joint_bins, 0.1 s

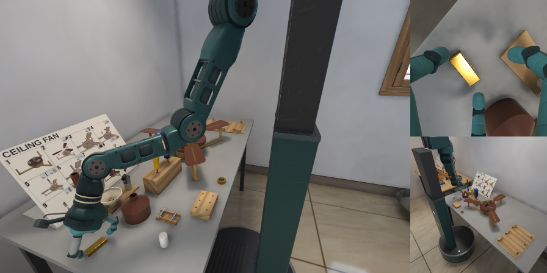R joints -50 21 64 20 -58 109, 402 364 761, 33 -8 -94, 28 -94 18, 82, tips 0 -49 152, 43 25 152, -42 24 152. Torso joints 720. Base. Camera -65 596 1249, 34 -85 -41, -93 -36 -3

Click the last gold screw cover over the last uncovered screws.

128 130 121 130 133 125 142 128 128 128 128 128 128 128 128 128 128 128 128 128
